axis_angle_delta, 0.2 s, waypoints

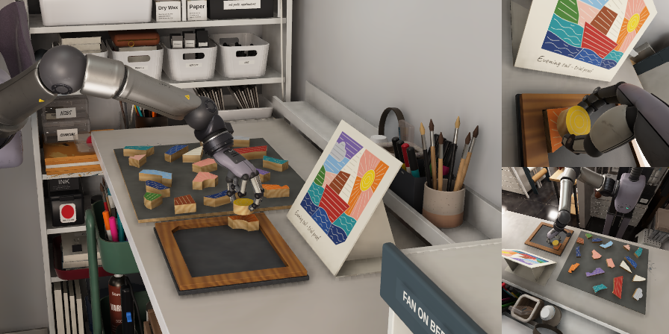R 550 -386 68, 1 0 -100, 61 -79 0, 37, tips 13 14 104, 20 64 105, 5 64 105, -8 36 47. Base. Camera 120 -1895 675, 27 91 -32, 96 -28 0

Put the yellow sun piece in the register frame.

position: -1.8 -2.0 -0.8; rotation: 0.08 0.13 -0.99 3.5; gripper: 2.3; thumb: 0.1 1.0 -0.2; index: -0.1 -0.6 -0.1; middle: 0.0 -0.6 -0.2; ring: 0.0 -0.1 0.1
base: 0.0 0.0 0.0
